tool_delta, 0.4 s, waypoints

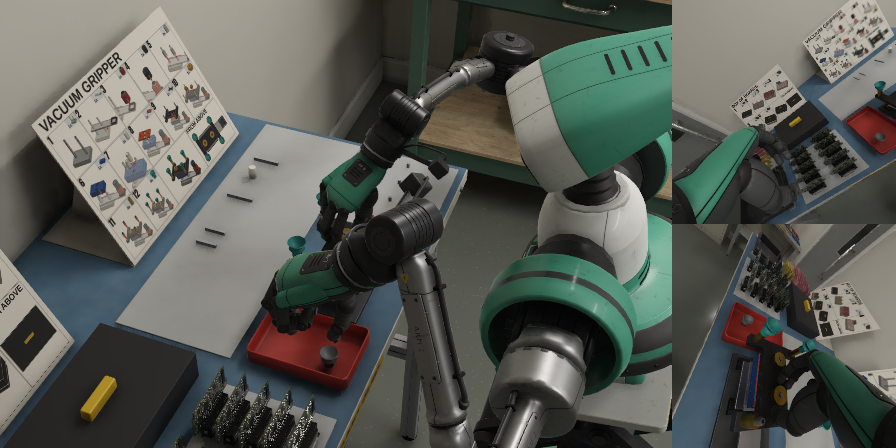R 23 1059 1177, -11 99 12, -74 0 -68, 31, tips 15 25 124, 24 71 125, 7 70 125, -10 40 66, -21 39 59. L -22 819 747, 0 100 0, 93 0 -37, 34, tips 15 -23 124, 24 -71 125, 7 -71 125, -10 -40 66, -21 -39 60. Base. Camera 1169, 0 66 75, 100 0 0

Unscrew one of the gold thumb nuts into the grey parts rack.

R500501503499500495489t500505500i500494500m500493500r500501499l500500500 L500500500500500500499t500500500i500500500m500500500r499500500l500500500 B500500500
